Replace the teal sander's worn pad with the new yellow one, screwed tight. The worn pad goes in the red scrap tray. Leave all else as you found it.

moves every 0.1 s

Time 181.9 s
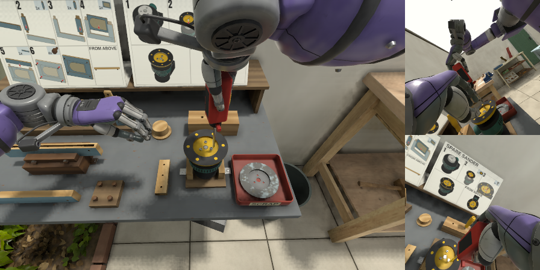C550 R508561319496600503517498599033t497524621i522568625m505575626r487567622e582517294 L468583312564577502423564498011t515466624i524441625m506441625r490459566e386553250 E500550

R496505504
R497506503500501500500
R499506501
R500505500500501499500
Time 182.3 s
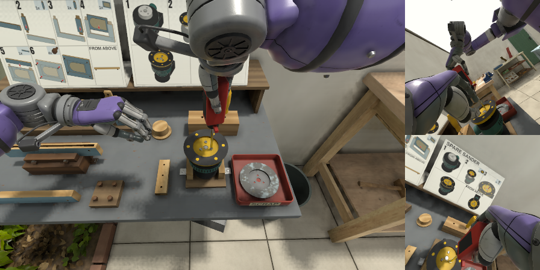C550 R507563320496600503518498598033t497524621i522568625m505575626r487567622e581518295 L468583312564577502424564498011t515466624i524441625m506441625r490459566e386553250 E500550

R500506500
R500507500
R500507499499501500500t513539486m500482494r501496499
R500506499
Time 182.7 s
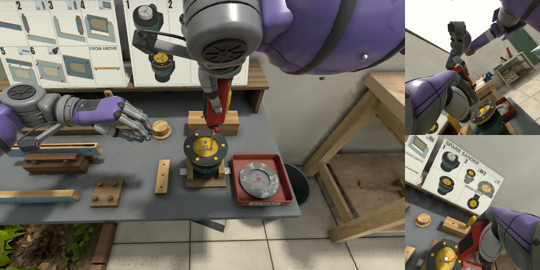C550 R507564321497600503519497598032t494524620i522567624m506575626r487567622e580519295 L468584312564577502424564498011t515466624i524441625m506441625r490459566e386553250 E500550

hold
hold
R500505499499501500500t517538487r501495499
hold
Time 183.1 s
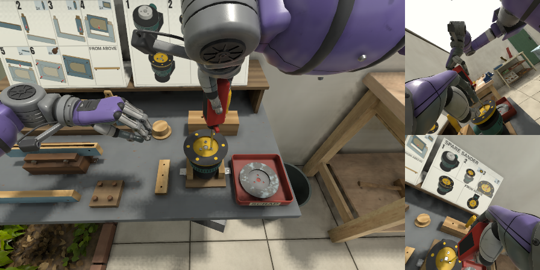C550 R507564321497600504520497598031t494524620i522566624m506575626r487567622e579519296 L468584312564577502424564498011t515466624i524441625m506441625r490459566e386553250 E500550

hold
hold
R501506499499501500500t518539487
hold
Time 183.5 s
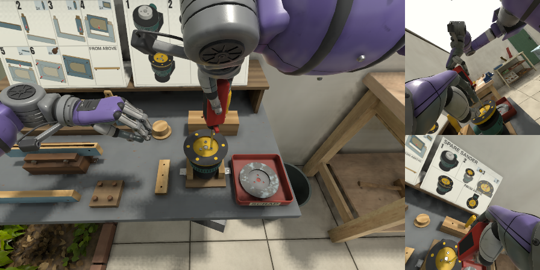C550 R507564321497600504521497598031t494524621i522566624m506575626r487567622e579519296 L468584312564577502424564498011t515466624i524441625m506441625r490459566e386553250 E500550

R500505499
hold
R500506499499501500500
Rt518540486r501497499
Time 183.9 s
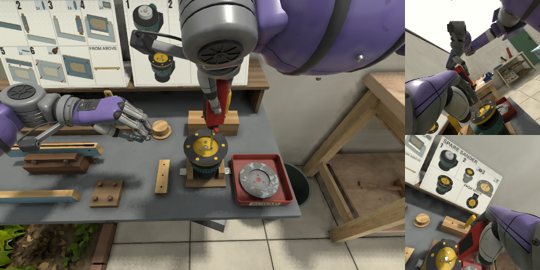C550 R507564320497600504522497598032t495524621i522566624m506575626r487567622e579519296 L468584312564577502424564498011t515466624i524441625m506441625r490459566e386553250 E500550

hold
R500505500499501501500
Rr501495499
hold
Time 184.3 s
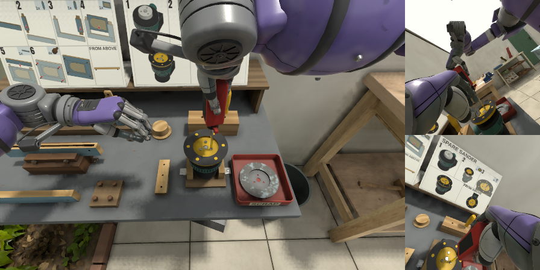C550 R507564321496600503523498597032t495524621i522566624m506575626r487567622e579519296 L468584312564577502424564498011t515466624i524441625m506441625r490459566e386553250 E500550

R501506499499501500500
hold
Rt519540486r501496499
hold
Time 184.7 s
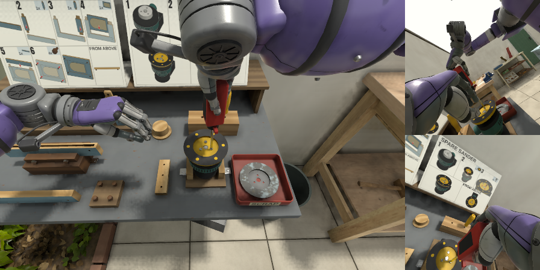C550 R507564321497600503524498597032t496523621i522567624m506575626r488566622e579519296 L468583312564577502424564498011t515466624i524441625m506441625r490459566e386553250 E500550

R500505499499501500500
hold
hold
R500506500r500497500
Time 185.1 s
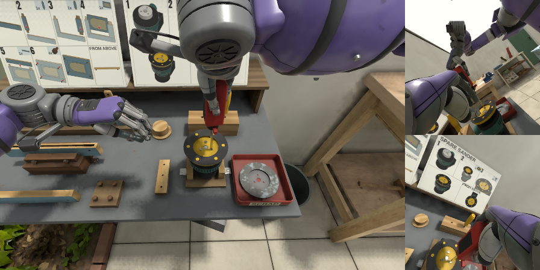C550 R507565320497600503525498597033t497523621i522567625m506575626r488566622e578519296 L468583312564577502424564498011t515466624i524441625m506441625r490459566e386553250 E500550

R500506500500501500500
R500505499
Rr500501500
Rr500502500
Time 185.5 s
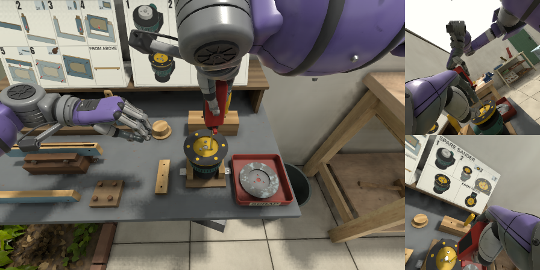C550 R507565320497600503526497597033t497523621i522567625m506575626r487567622e578519296 L468583312564577502424564498011t515466624i524441625m506441625r490459566e386553250 E500550

R500506500499501500500
Rr501497499
R500505499t517540485r501494499
hold
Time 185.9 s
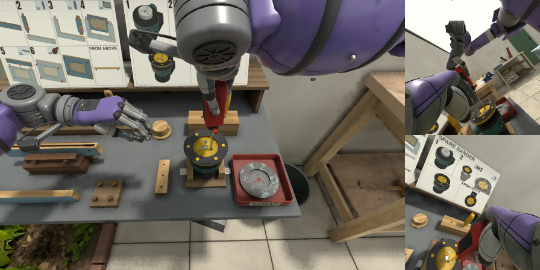C550 R507565320497600503526498596032t496524621i522567624m506575626r487567622e578519296 L468583312564577502424564498011t515466624i524441625m506441625r490459566e386553250 E500550

R500505500500501500500m498482494r501497500
R500499500500500500500r500498500
hold
Rt520540486r500502500
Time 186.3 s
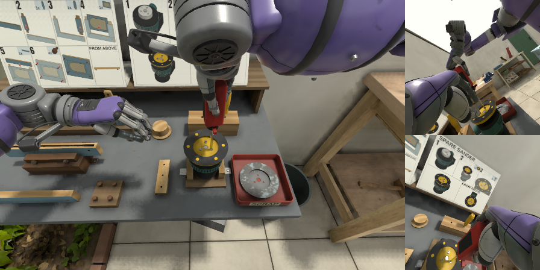C550 R507565320497600503526498597033t498523621i522567625m505575626r487566623e578519296 L468583312564577502424564498011t515466624i524441625m506441625r490459566e386553250 E500550

hold
hold
R500499501t515541485r501499500
R500493501r501496499e500490498
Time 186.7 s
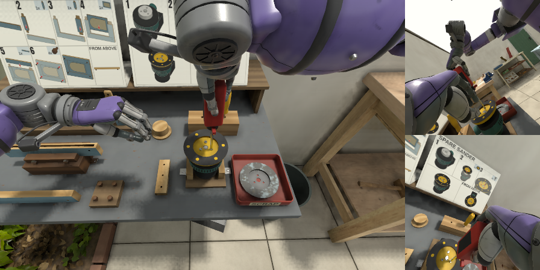C550 R507564320497600503526498597034t499523622i522568625m504575626r487567623e578519296 L468583312564577502424564498011t515466624i524441625m506441625r490459566e386553250 E500550

R500487502e500480496
R498486509501501500500t514541485r500499500e498483497
R497490518501502500500e494493500
R495494531501504500500e490498503
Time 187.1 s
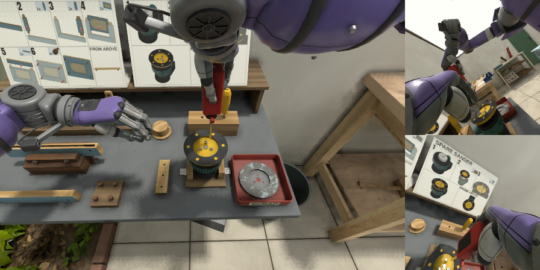C550 R506560327497600504528497596034t499522622i522568625m504575626r487567623e577514296 L468584313564577502424564498011t515466624i524441625m506441625r490459566e386553250 E500550

R494498542501505500500t513541485r501500500e486502505
R494500548501504500500e484504506
R495504550501504500500e482505506
R495512548501503500500e481510507
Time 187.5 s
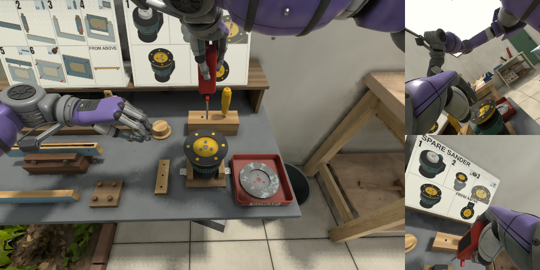C550 R504561347497600504535497594033t498523622i522568625m504575626r488568623e569515298 L468583312564577502423564498011t515466624i524441625m506441625r490459566e386553250 E500550

R494515545502501500500t513540485r500498499e480516507
R495521542
R495523541
R496527533t513540485m501482494r501496499
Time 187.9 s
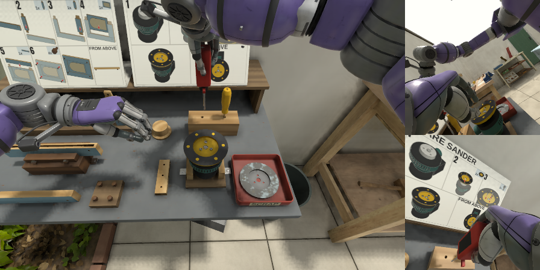C550 R501571366498600505535496593033t498523621i522568625m504575626r487567622e560522300 L468583312564577502423564498011t515466624i524441625m506441625r490459566e386553250 E500550

R496527523
R497522513
R499517505
R500508502
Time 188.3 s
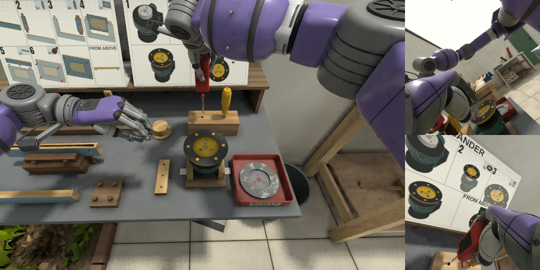C550 R500580371498600505535496594032t496523621i522567625m506575626r488567622e555529301 L468583312564577502423564498011t515466624i524441625m506441625r490459566e386553250 E500550

hold
hold
R500500499
hold
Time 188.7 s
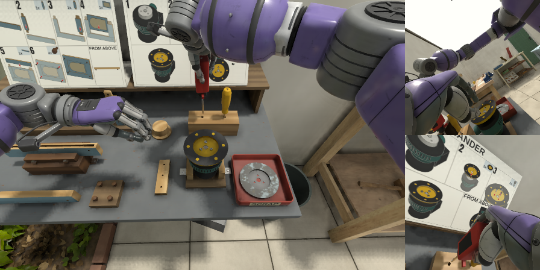C550 R500580371498600506535496594032t496523621i522567625m506575626r488567622e555529301 L468583312564577502424564498011t515466624i524441625m506441625r490459566e386553250 E500550

R501503498500500502500
R502506497500500503500
R502508497e504502500
R500510498e500502500
